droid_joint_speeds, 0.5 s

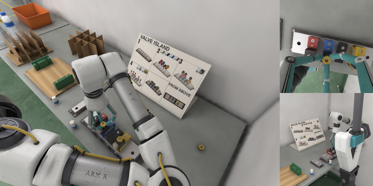R joints 69 61 -49 138 -84 111 2, 299 -202 109, 0 1 -100, -32 -95 -1, 20, tips 0 -15 199, 15 7 199, -14 9 199. Torso joints 301. Base. Camera 134 -532 696, 51 42 -75, 65 -76 2

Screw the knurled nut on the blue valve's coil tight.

[0.00, 0.00, 0.00, 0.00, 0.00, 0.00, 0.00, 0.84, 0.000, -0.023, 0.005, 0.032, 0.009, 0.009, -0.024, 0.025, 0.009, 0.000, 0.000, 0.000, 0.000]
